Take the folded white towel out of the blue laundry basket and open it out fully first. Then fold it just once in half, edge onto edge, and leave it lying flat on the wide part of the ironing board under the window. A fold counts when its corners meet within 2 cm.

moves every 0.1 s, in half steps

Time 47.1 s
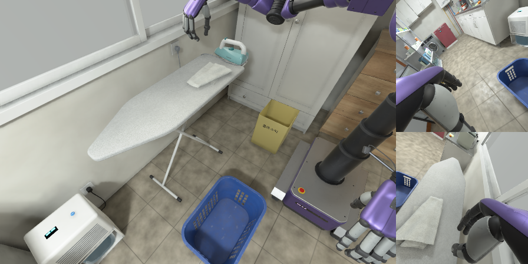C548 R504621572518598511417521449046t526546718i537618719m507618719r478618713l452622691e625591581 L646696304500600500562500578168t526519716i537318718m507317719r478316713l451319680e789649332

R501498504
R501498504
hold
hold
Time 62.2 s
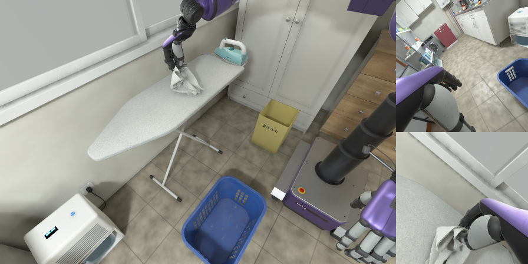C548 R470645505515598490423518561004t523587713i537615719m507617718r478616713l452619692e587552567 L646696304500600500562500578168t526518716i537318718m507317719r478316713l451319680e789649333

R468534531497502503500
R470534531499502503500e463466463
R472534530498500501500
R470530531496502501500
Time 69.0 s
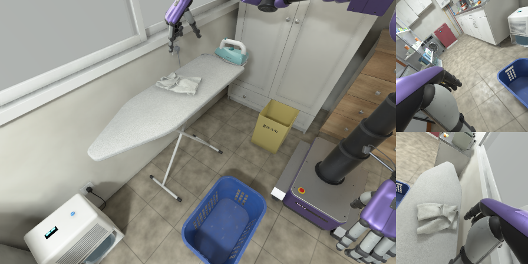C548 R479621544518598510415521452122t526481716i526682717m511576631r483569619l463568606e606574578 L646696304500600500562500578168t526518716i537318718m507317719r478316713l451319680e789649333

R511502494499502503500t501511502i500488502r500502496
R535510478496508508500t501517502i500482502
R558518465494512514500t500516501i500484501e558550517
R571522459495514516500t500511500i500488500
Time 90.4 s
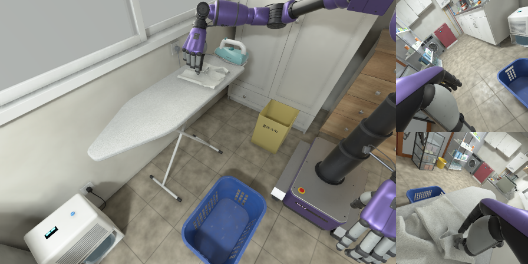C548 R500665540500600500468500405001t527564718i527605720m511576630r483570616l463568604e624597577 L646696304500600500562500578168t526518716i537318718m507317719r478316713l451319680e789649333

Rt500505500i501495500
Rt500506499i501495500
Rt500506499i501495500
Rt500505500i500495500
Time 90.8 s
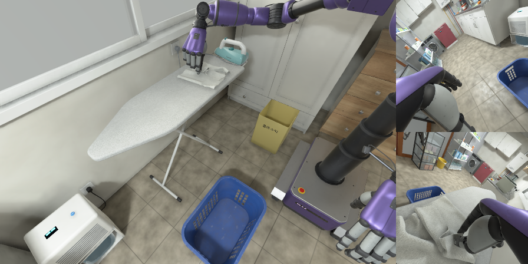C548 R500665541500600500468500405000t526570718i528600720m511576630r483570616l463568604e624597577 L646696304500600500562500578168t526518716i537318718m507317719r478316713l451319680e789649333

Rt500504500i500494500
Rt500505500i501493500
Rt500507499i501492499
Rt501514495i502486495m500500498r500500498l500500499
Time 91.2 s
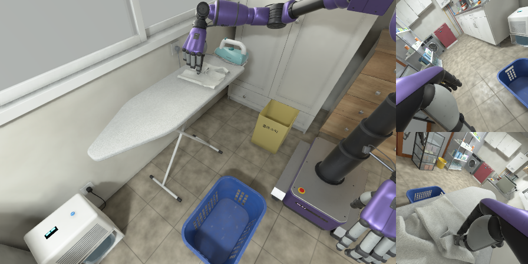C548 R500665540500600500468500405000t526570719i528597721m511576630r483570616l463568604e624598577 L646696304500600500562500578168t526518716i537318718m507317719r478316713l451319680e789649333

Rt503528490i505472490m500499494r500500495l500501496
Rt504540484i507461483r500500495l501501495
Ri507461484m500500494r500500495l502501496
Rm500500494r500501495l501501496
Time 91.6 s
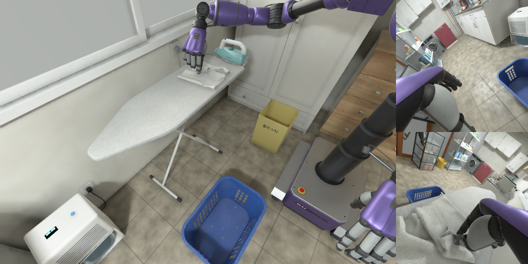C548 R500665540500600500468500405000t527571719i529596721m511575624r483570611l463569599e624598577 L646696304500600500562500578168t526518716i537318718m507317719r478316713l451319680e789649333

Rm500500494r500501495l501501496
Rm500500495r500501495l500501496
Rm500500495r500501495l500501496
Rm500500495r500501495l500501496
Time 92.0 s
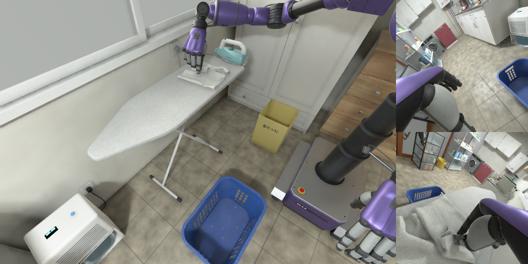C548 R500665540500600500468500405000t526571719i528596721m511576616r483571604l463571594e624598577 L646696304500600500562500578168t526518716i537318718m507317719r478316713l451319680e789649333

Rm500501495r499501495l500501496
Rr499501496l500501497
R497488497500506500500m500502497r499502497l500501498
R489468491500516500500m500502498r500503498l500501499
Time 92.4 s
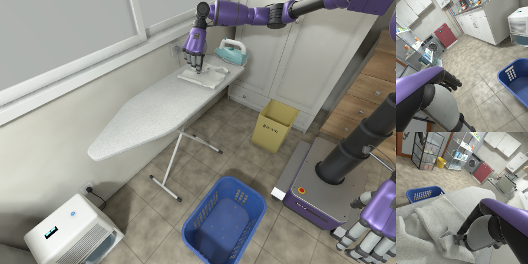C548 R500664540500600500466500406000t526571719i528596721m511577611r482572599l462573590e624598577 L646696304500600500562500578168t526518716i537318718m507317719r478316713l451319680e789649333

R483454486500522500500
R483450486500522500500m500501499r500502499
R483452486500522500500
R483452486499522503500
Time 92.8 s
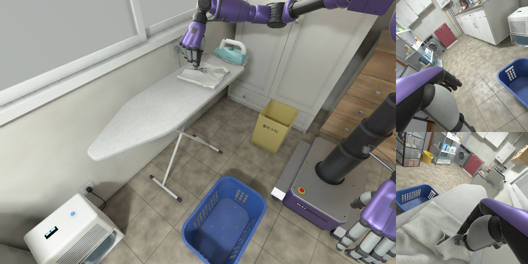C548 R496654537501600501451501413000t526571719i528596721m511579610r483575598l461573589e625597578 L646696304500600500562500578168t526518716i537318718m507317719r478316713l451319680e789649333

R489464491499516503500
hold
R500498500
hold
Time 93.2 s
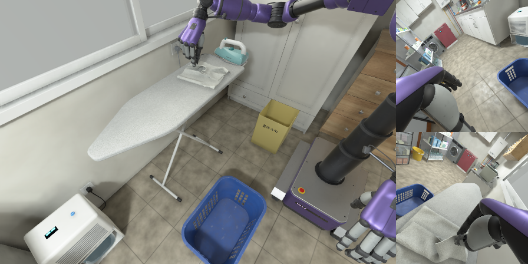C548 R494650536500600500445500417000t526571719i528596721m511579610r483575598l461573589e626597578 L646696304500600500562500578168t526518716i537318718m507317719r478316713l451319680e789649333

hold
hold
hold
hold
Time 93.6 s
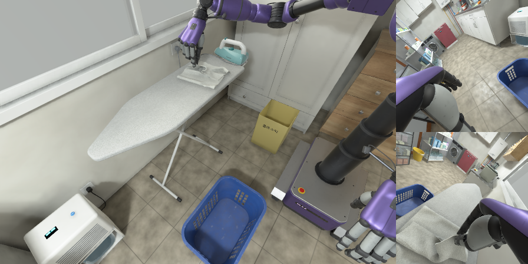C548 R494650536500600500445500417000t526571719i528596721m511579610r483575598l461573589e626597578 L646696304500600500562500578168t526518716i537318718m507317719r478316713l451319680e789649333

hold
hold
hold
hold
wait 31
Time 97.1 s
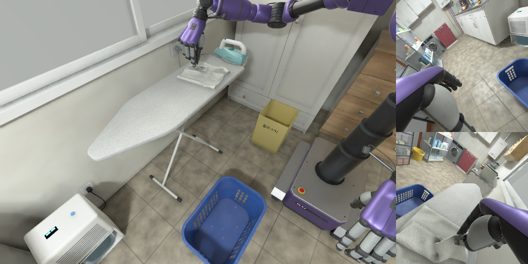C548 R494650536500600500445500417000t526571719i528596721m511579610r483575598l461573589e626597578 L646696304500600500562500578168t526518716i537318718m507317719r478316713l451319680e789649333

hold
hold
hold
hold
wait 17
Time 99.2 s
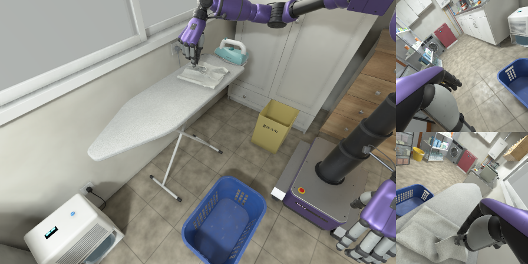C548 R494650536500600500445500417000t526571719i528596721m511579610r483575598l461573589e626597578 L646696304500600500562500578168t526518716i537318718m507317719r478316713l451319680e789649333

hold
hold
hold
hold
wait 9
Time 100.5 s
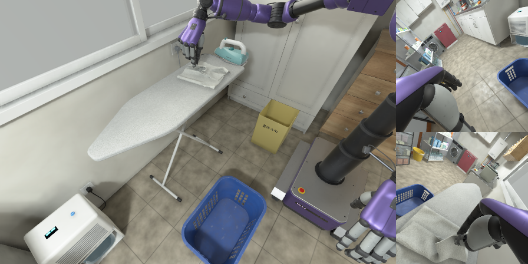C548 R494650536500600500445500417000t526571719i528596721m511579610r483575598l461573589e626597578 L646696304500600500562500578168t526518716i537318718m507317719r478316713l451319680e789649333

hold
hold
hold
hold
hold
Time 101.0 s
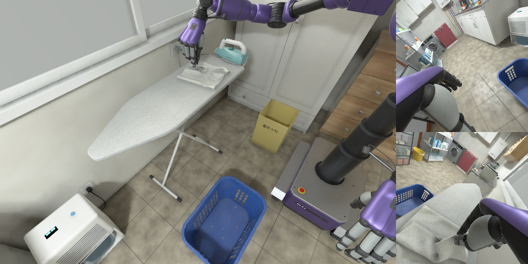C548 R494650536500600500445500417000t526571719i528596721m511579610r483575598l461573589e626597578 L646696304500600500562500578168t526518716i537318718m507317719r478316713l451319680e789649333

hold
hold
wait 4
R480502490503516497500e468482493
R459506477506530494500e455474489
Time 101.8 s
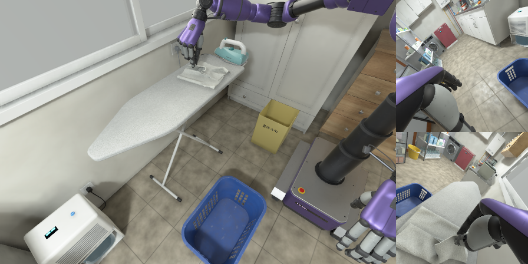C548 R491651534502600501439502421000t526571719i528596721m511579610r483575598l461573589e625596578 L646696304500600500562500578168t526519716i537318718m507317719r478316713l451319680e789649333

R447508471508534493500e445472484
R447508473507534496500e444474482
R450506474508534498500
R451506471508534499500
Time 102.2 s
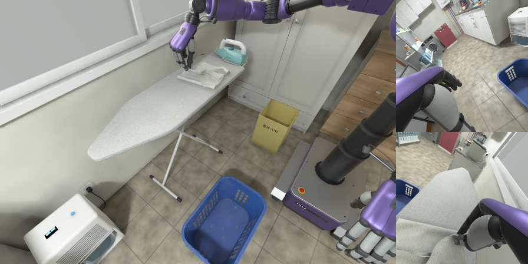C548 R481653529511599506422512439000t526571719i528595721m511579610r483575598l461573589e615590575 L646696304500600500562500578168t526519716i537318718m507317719r478316713l451319680e789649333

R450508468506532500500
R446508463505530503500
R444506457503528503500
R443506451502526506500
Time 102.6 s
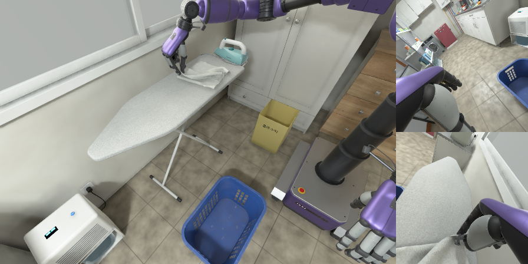C548 R469656520517598506411518458000t526572719i528595721m511579610r483575598l461573589e603585570 L646696304500600500562500578168t526519716i537318718m507317719r478316713l451319680e789649333

R441506447502524508500
R446506448501524508500e437468459
R451504452501522508500e444464463
R458502459499520509500e449462466
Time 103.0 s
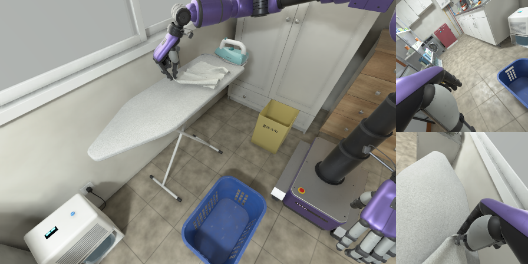C548 R458658509520598505406521474000t526572719i528595721m511579610r483575598l461573589e591577562 L646696304500600500562500578168t526518716i537318718m507317719r478316713l451319680e789649333

R461502464499518509500
R468502470499514509500
R471502476497512509500
R474502477497512509500
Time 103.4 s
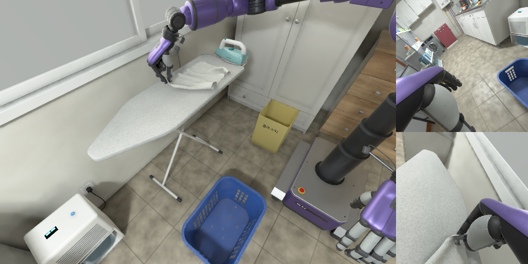C548 R450659502520598503403521484000t526572719i528595721m511579610r483575598l461573589e583571555 L646696304500600500562500578168t526518716i537318718m507317719r478316713l451319680e789649333

R471502474499512509500
R465504469499510511500
R463504463498508513500
R460504460499506515500
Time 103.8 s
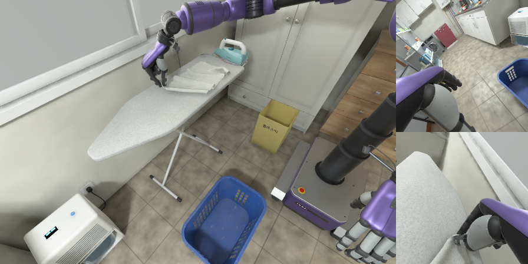C548 R442661495517598502402517490000t526572719i528595721m511579610r483575598l461573589e578574547 L646696304500600500562500578168t526518716i537318718m507317719r478316713l451319680e789649333

R456502455499506515500
R455504451499506515500
R456508453499504515500
R460512460500502515500
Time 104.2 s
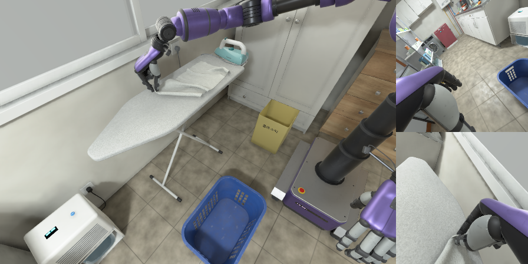C548 R432663485512599501401512493000t526572719i528595721m511579610r483575598l461573589e573579535 L646696304500600500562500578168t526518716i537318718m507317719r478316713l451319680e789649333

R464514467500502513500
R469516470
R473518475
R484512484
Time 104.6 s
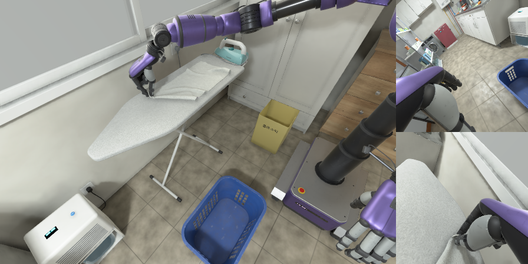C548 R425667479510599501401510494000t526571719i528595721m511579610r483575598l461573589e569582522 L646696304500600500562500578168t526519716i537318718m507317719r478316713l451319680e789649333

R496502495
hold
hold
hold
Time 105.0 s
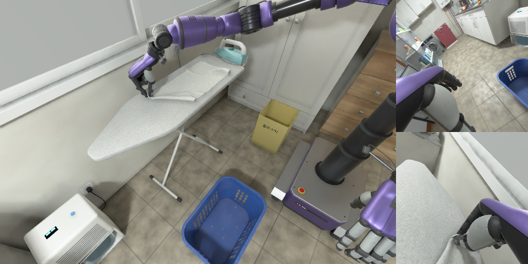C548 R425667478507600501400507494000t526572719i528595721m511579610r483575598l461573589e570583522 L646696304500600500562500578168t526518716i537318718m507317719r478316713l451319680e789649333

hold
hold
hold
hold
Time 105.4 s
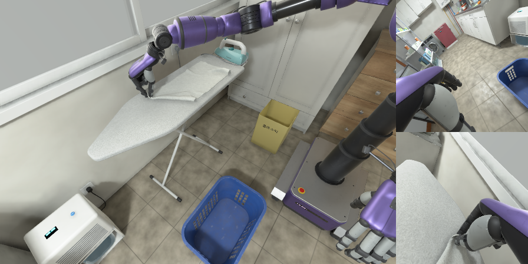C548 R424667478507600501400507494000t526572719i528595721m511579610r483575598l461573589e570583523 L646696304500600500562500578168t526518716i537318718m507317719r478316713l451319680e789649333

hold
hold
hold
hold
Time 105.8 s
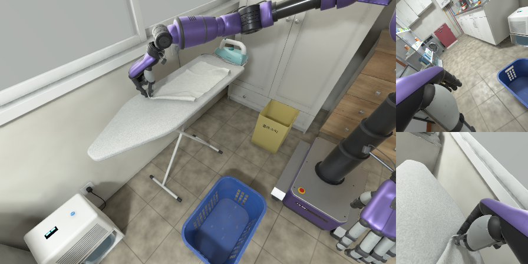C548 R424667478507600501400507494000t526572719i528595721m511579610r483575598l461573589e570583523 L646696304500600500562500578168t526518716i537318718m507317719r478316713l451319680e789649333

hold
hold
hold
hold
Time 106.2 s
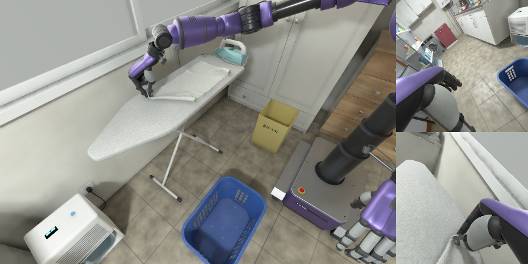C548 R424667478507600501400507494000t526572719i528595721m511579610r483575598l461573589e570583523 L646696304500600500562500578168t526518716i537318718m507317719r478316713l451319680e789649333

hold
hold
hold
hold
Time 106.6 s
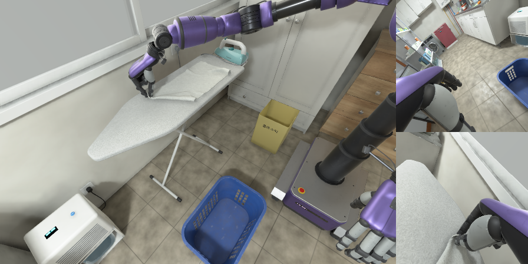C548 R424667478507600501400507494000t526572719i528595721m511579610r483575598l461573589e570583523 L646696304500600500562500578168t526518716i537318718m507317719r478316713l451319680e789649333

hold
hold
hold
hold
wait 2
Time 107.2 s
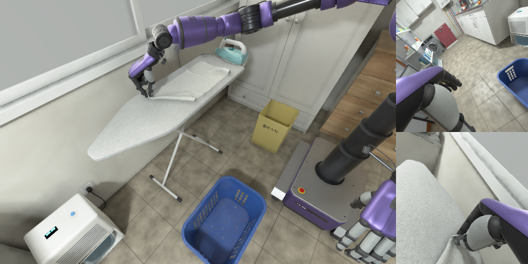C548 R424667478507600501400507494000t526572719i528595721m511579610r483575598l461573589e570583523 L646696304500600500562500578168t526518716i537318718m507317719r478316713l451319680e789649333

hold
hold
hold
hold
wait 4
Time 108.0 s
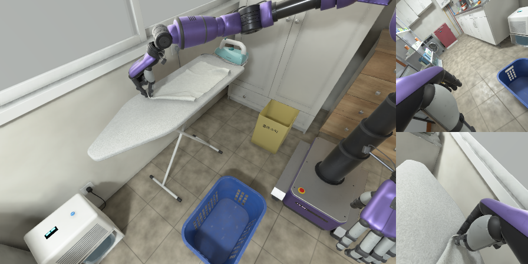C548 R424667478507600501400507494000t526572719i528595721m511579610r483575598l461573589e570583523 L646696304500600500562500578168t526518716i537318718m507317719r478316713l451319680e789649333

hold
hold
hold
hold
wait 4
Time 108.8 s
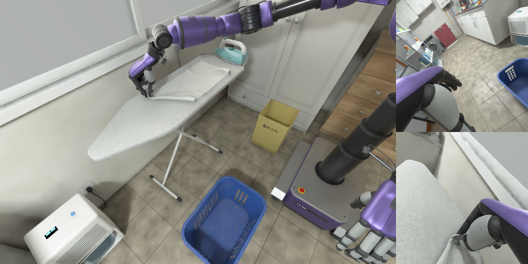C548 R424667478507600501400507494000t526572719i528595721m511579610r483575598l461573589e570583523 L646696304500600500562500578168t526518716i537318718m507317719r478316713l451319680e789649333

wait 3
Rt504538485i507463484
Rt503528489i505473489m500499503r499499502l501499502
Rt501503496i501496496m500498508r499499506l502497506
Rt500481499i499510497m500499512r500499510l501498509
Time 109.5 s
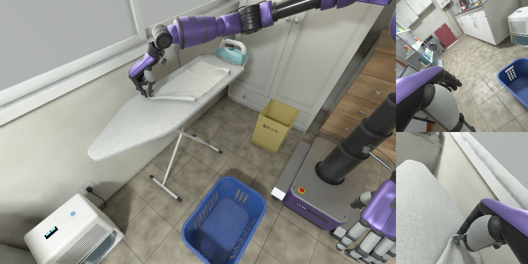C548 R424667478507600501400507494000t526571718i528596720m511578613r482574601l462572591e570583523 L646696304500600500562500578168t526518716i537318718m507317719r478316713l451319680e789649333

Rt500477500i498516499m499498515r500497514l501497511
Rt500476500i497523500l501498508
Rt500490500i498513501m500499506r500497506l501498505
Rt500499500i499504501m500500503r500499502
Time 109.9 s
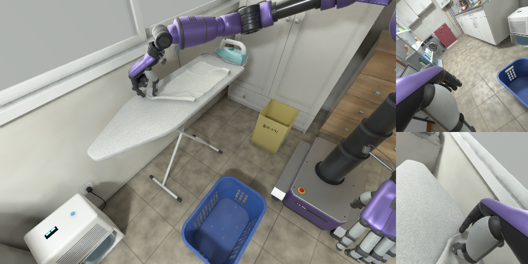C548 R424667478507600501400507494024t526546717i526616719m511576629r482571614l463568603e570583523 L646696304500600500562500578168t526518716i537318718m507317719r478316713l451319680e789649333

Rl501500501
hold
hold
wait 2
Ri500498499
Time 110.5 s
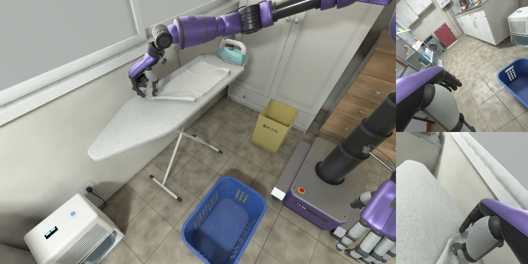C548 R424667478507600501400507494021t526548718i526616720m511576630r482570615l463568604e570583523 L646696304500600500562500578168t526518716i537318718m507317719r478316713l451319680e789649333

R499500503499502503500
R483500499498502507500
R469498495499500511500i499500500
R465496494500500513500
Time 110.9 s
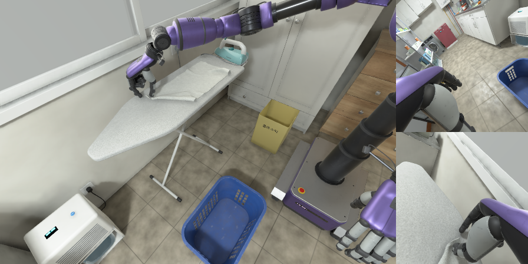C548 R419667477503600500400503494021t526548718i526614719m511576630r482570615l463568604e569584519 L646696304500600500562500578168t526519716i537318718m507317719r478316713l451319680e789649333

R467488494500500515500i500501500
R472472496500500515500
R485456500
R501438508500500506500
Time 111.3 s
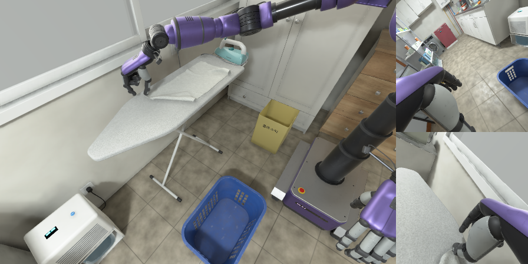C548 R413661476497600500400497494021t526548718i527615719m511576630r482570615l463568604e567582517 L646696304500600500562500578168t526519716i537318718m507317719r478316713l451319680e789649333

R517430522501496502500
R534432540501492496500e495470525
R547438556498488488500
R557442568499486484500
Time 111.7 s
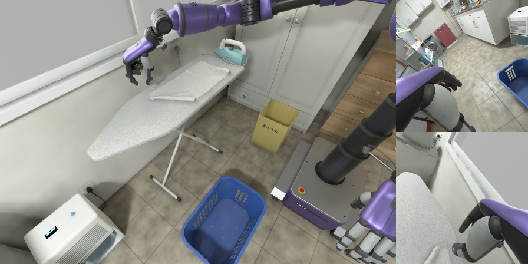C548 R420647483498600502401498487021t526548718i527615719m511576630r482570615l463568604e570576531 L646696304500600500562500578168t526518716i537318718m507317719r478316713l451319680e789649333

R561444573498486482500m499500500
R562446577500488479500
R563450581500488479500
R566462584503488478500i501500500e499490503
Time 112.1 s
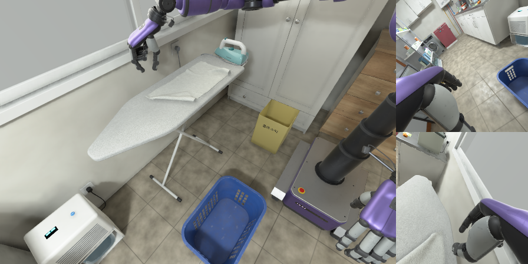C548 R431631494504600502403505476021t526548718i527615719m510576631r482570615l463568604e574564547 L646696304500600500562500578168t526518716i537318718m507317719r478316713l451319680e789649333

R576488587505488477500m499500500e503532489
R575502585506490479500e505554482
R587538588511492475500e506558479
R567506571505492482500m499500499e500536481
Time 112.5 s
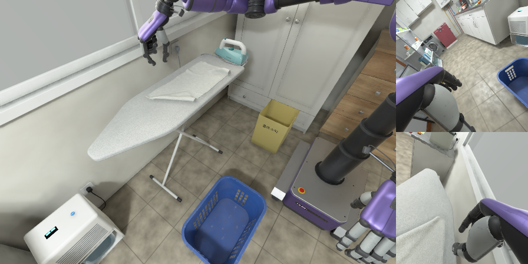C548 R444630508511599507406512469021t526549718i528615719m510576631r482570615l463568604e581574552 L646696304500600500562500578168t526519716i537318718m507317719r478316713l451319680e789649333

R555460569500492485500e495500491
R550432558496492489500i501500500m498500500
R550428553497492490500
R560444558500488487500i501501500m498500500
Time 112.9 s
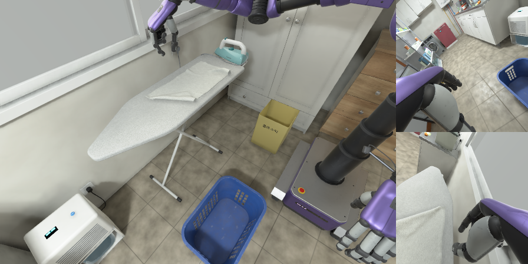C548 R456621523512599507408513464021t526549718i530614719m508577631r482570615l463568604e588582556 L646696304500600500562500578168t526518716i537318718m507317719r478316713l451319680e789649333

R571460564503486484500i501501501
R577466564505484482500i502501501
R577466564507484481500m499499500
R573464565507484481500m499500500
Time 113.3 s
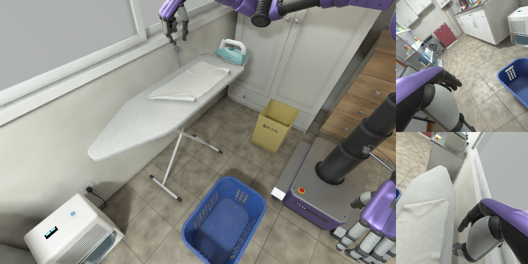C548 R473613539515598510412517456021t526549718i532615720m507576630r482570615l463568604e596587561 L646696304500600500562500578168t526518716i537318718m507317719r478316713l451319680e789649333

R556472551505488484500m499500500
R529486524i501500500m499500500
Rm498500500
hold
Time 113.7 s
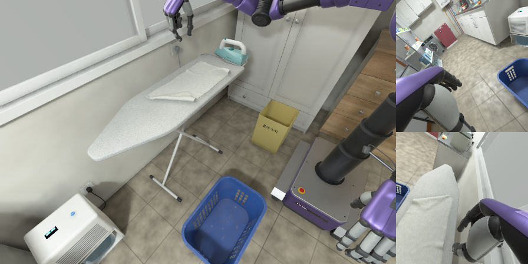C548 R478610544519598511415522453021t526549718i534615720m506577630r482570615l463568604e597586563 L646696304500600500562500578168t526518716i537318718m507317719r478316713l451319680e789649333

R500498500502498493500
R505496503i500501500
Rm499500500
Ri501501500m498500500
